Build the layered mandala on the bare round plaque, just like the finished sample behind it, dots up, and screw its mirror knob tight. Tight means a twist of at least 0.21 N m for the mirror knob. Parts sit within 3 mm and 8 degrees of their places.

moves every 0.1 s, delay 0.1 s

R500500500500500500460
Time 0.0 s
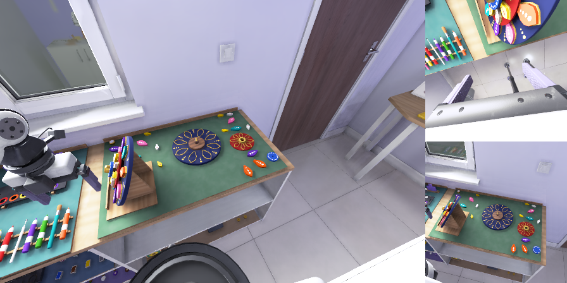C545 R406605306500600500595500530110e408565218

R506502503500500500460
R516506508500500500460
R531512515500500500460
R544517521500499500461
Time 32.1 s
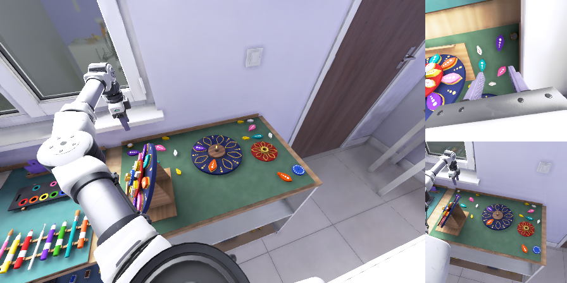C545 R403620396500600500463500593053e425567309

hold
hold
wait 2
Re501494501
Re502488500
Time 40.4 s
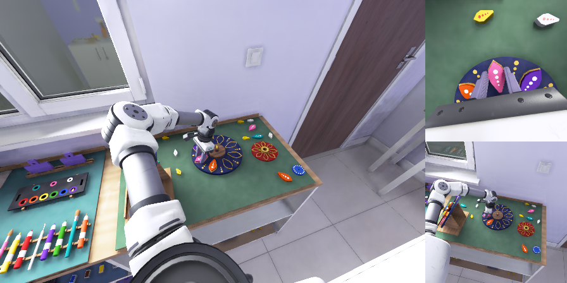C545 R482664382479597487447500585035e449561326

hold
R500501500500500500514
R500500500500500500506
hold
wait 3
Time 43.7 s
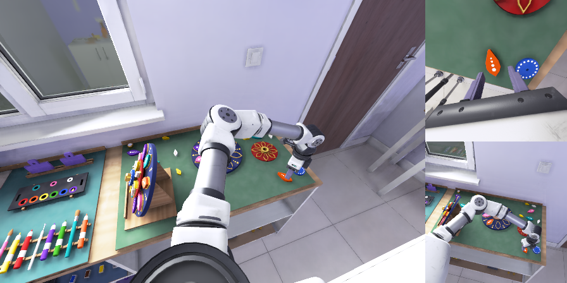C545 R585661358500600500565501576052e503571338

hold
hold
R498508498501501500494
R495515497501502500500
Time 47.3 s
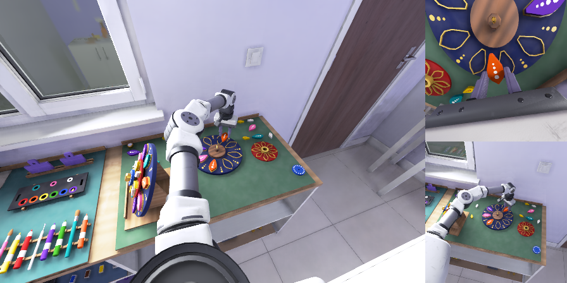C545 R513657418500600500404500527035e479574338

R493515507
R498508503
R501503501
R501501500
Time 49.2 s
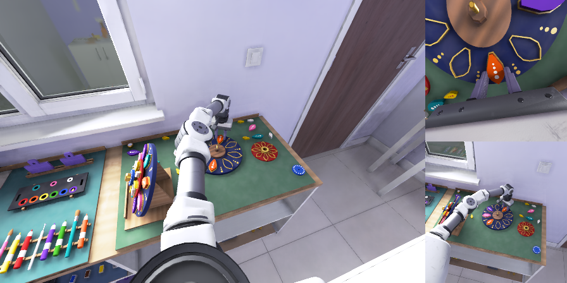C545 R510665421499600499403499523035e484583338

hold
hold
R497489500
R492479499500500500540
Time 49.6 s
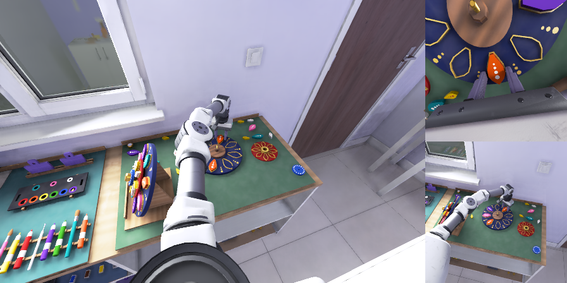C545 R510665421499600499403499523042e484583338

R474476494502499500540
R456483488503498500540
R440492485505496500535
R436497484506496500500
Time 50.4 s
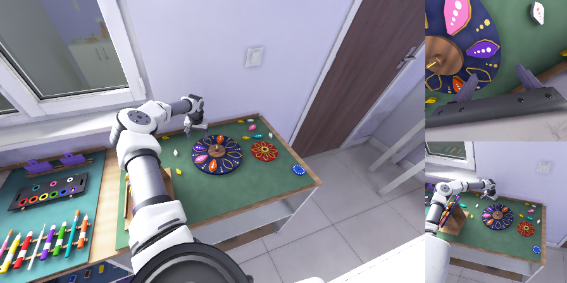C545 R475657413498599512401497515084e448566326

R434500484509495500500
R435499484509495499500
R434499484510494499500
R434499484510494499500
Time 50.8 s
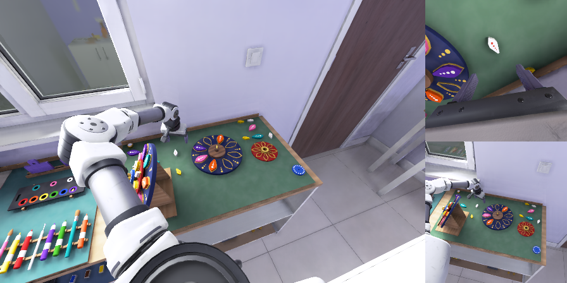C545 R449657406498597524400496508084e431561313

R434499483509495499500
R435499483509496499500
R435499483508496499500
R435499483508496499500
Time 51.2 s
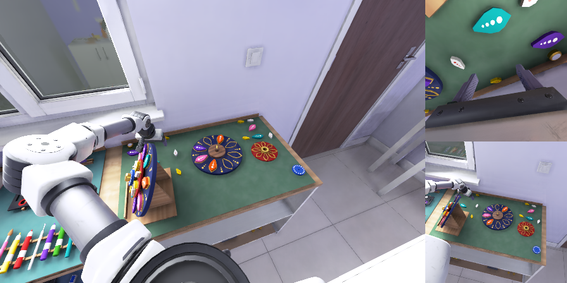C545 R423656400498593536400497500084e418562298

R437500484506496498500
R443502485505497499500
R459507492
R476510499502499500500
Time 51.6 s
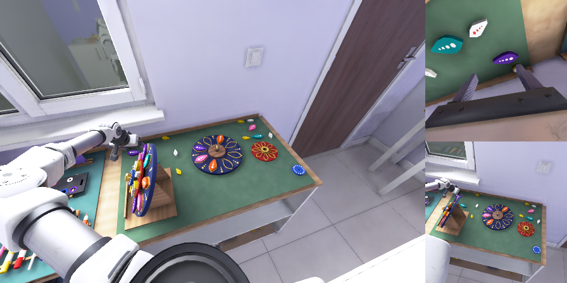C545 R399656394497590544400499495084e410568285

R490510503
R496507502
hold
hold
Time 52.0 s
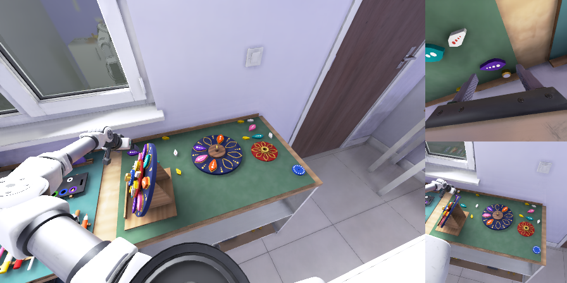C545 R392660394497589546400500494084e409573285

R501500501
hold
hold
hold
R503506506500501500495
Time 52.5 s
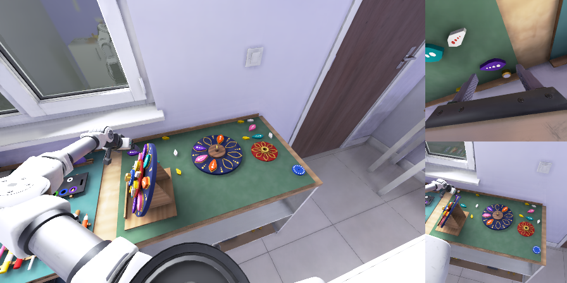C545 R392660394497589546400500494084e409573285

R506513512
R507517513
R502515509500500500505
R500512506
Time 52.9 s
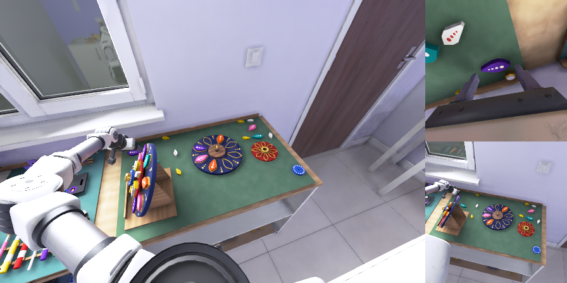C545 R394664398498589546400500495079e411576289

R499511506
R500509505
R500507503
hold
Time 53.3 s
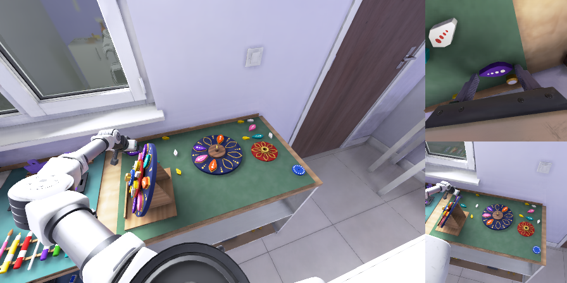C545 R394669400498589546400500495079e413581292

hold
hold
R499500500500500500485
hold
hold
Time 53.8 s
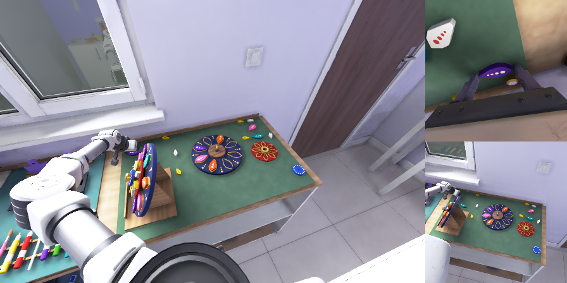C545 R394669400498589546400500495079e413581292

hold
hold
hold
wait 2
R501498494
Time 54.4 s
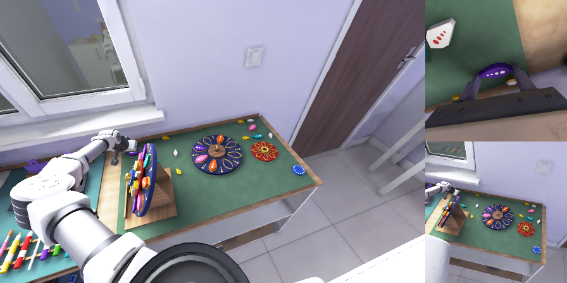C545 R394669400498589546400500495069e413581292

R501496486
R501496476
R502499472
R502502476
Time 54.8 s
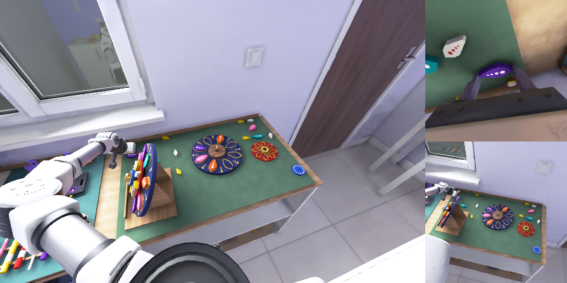C545 R394668394497589546400500495069e410578288

R501504483500500500514
R501503492500500500510
hold
hold
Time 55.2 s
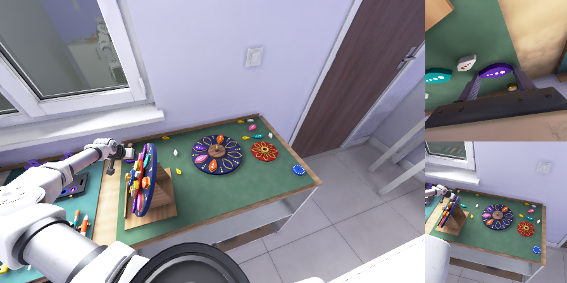C545 R395669388497589546400500495070e408575281

hold
hold
R500499499
R500491495500501500500
R500483491500504501473
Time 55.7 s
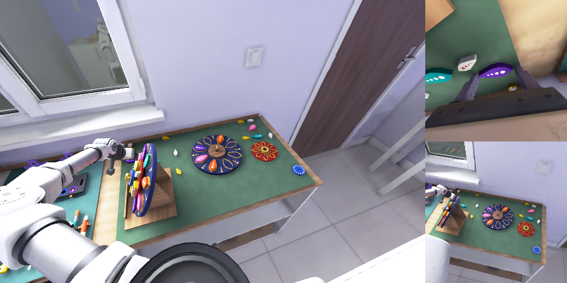C545 R395669388498589546400500495079e408575281

R500481491499515504500
R502485492498526508500
R502490494496534510500
R502491494495537511500
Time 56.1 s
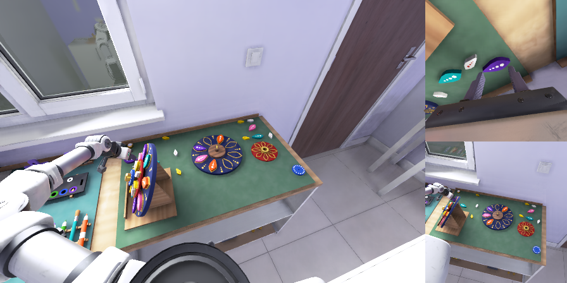C545 R395662384502589545402492520052e406573276

R501491495494538511500
R500491495493537511500
R501492496491537511500
R500492497489537511500
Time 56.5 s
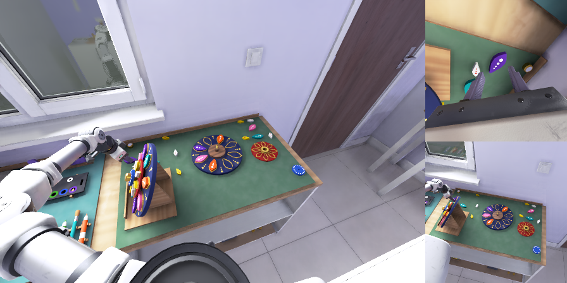C545 R395658382509594534427483566052e406575277

R499494500487536511500
R497495504486535511500
R496499506486534511500
R495501507486530509500
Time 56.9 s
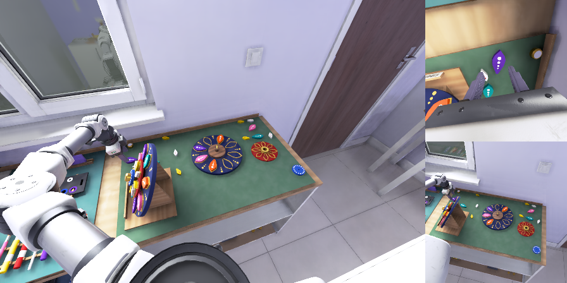C545 R394656383506599513470490595052e411575288

R495507507490520507500
R497511508494511504500
R498511505
R499507502
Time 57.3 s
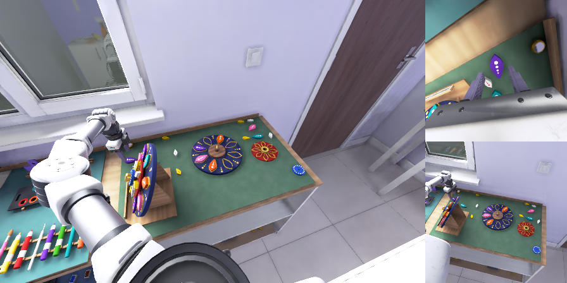C545 R393659385500600500495500600052e418577301

hold
hold
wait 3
R498510500500501500494
R496518500500502500500
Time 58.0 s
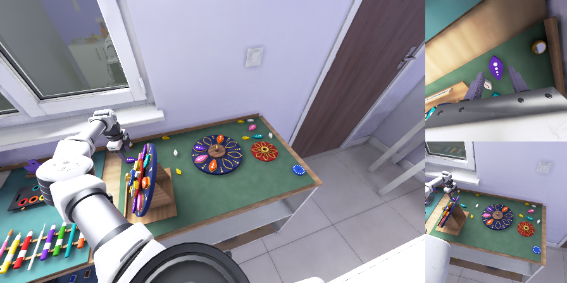C545 R393660386500600500495500600052e419579302

R497522500500502500500
R498517501500501500504
R500511500
R500507500
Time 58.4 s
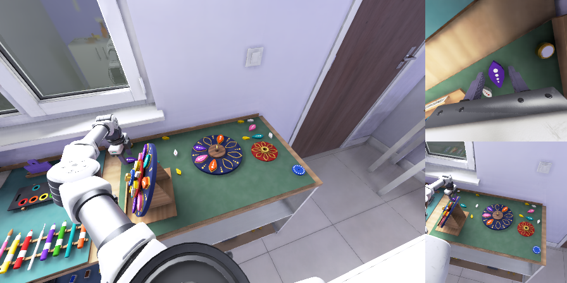C545 R392667386500600500498500600052e421584304

hold
hold
hold
R500500500501500500478
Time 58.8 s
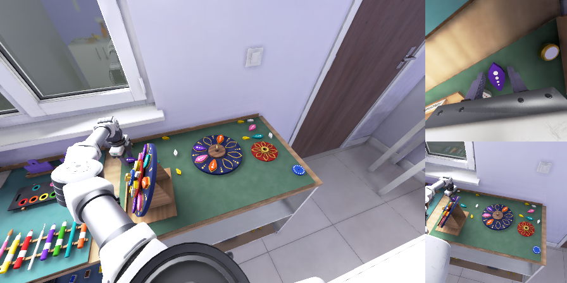C545 R391669386500600500498500600046e421585304

hold
R500500500500500500500
hold
R500500500
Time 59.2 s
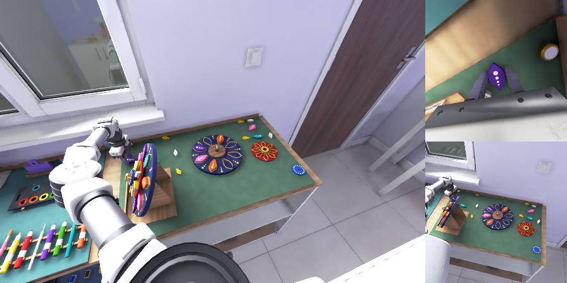C545 R391669386500600500498500600036e421585304

hold
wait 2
R500488500
R502475501500498500500
R510458502500491500500
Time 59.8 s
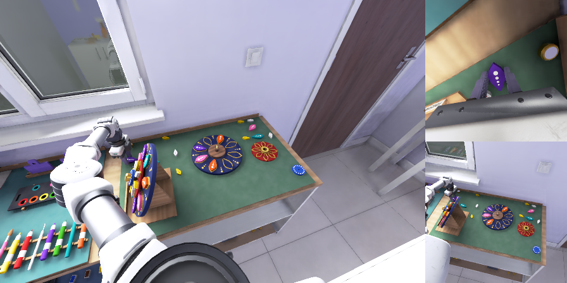C545 R392668385500600500498500600035e421584304

R522453504500483500500
R540461509500475500500e499466496
R556477512500470499500e505471505
R567492514500466499500
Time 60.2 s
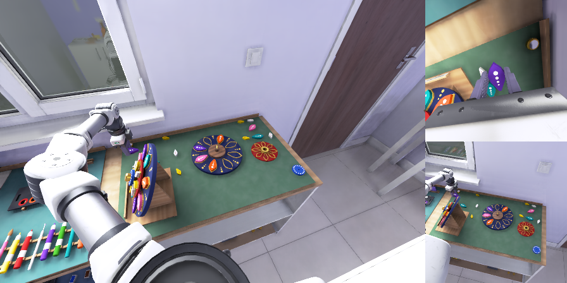C545 R399652387499600501477499597035e419572301

R568498514500463499500
R568500514500460499500
R568500514500457499500
R569500513500455499500
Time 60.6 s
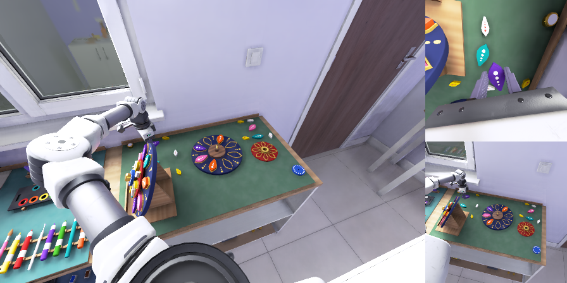C545 R426650393499600500433499574035e423564306

R569500511500454499500
R569500508500453499500
R570500506500453499500
R570499503500453499500
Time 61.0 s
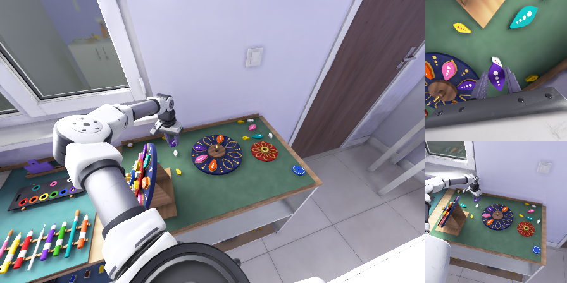C545 R453650397500600500402500521035e433560314

R570499500500453499500
R569499496500454499500e528491517
R569501494500455499500e527496516
R569500493500458499500
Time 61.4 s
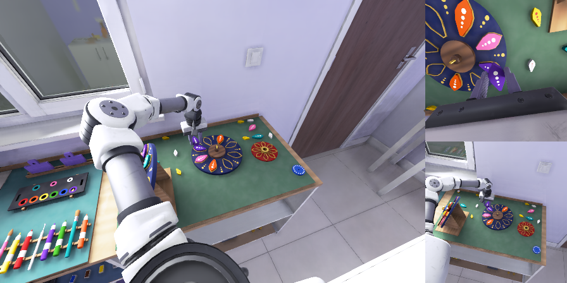C545 R481649396500600500409500458035e444555322

R569500492500460499500
R569500491500463499500e533501517
R568503492500466500500e534507517
R561513493499471500500
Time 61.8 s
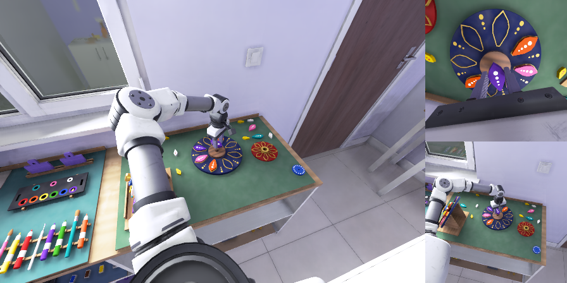C545 R508649393500600501445500417035e457554328

R551524494499476499500
R531530496500484499500
R514528499
R501519501501498500500
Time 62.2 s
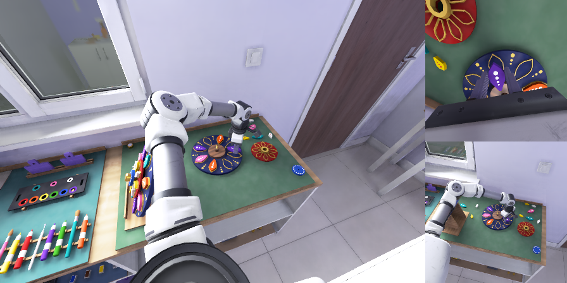C545 R528658390500600500475500403035e470560334

R500510500
hold
hold
hold
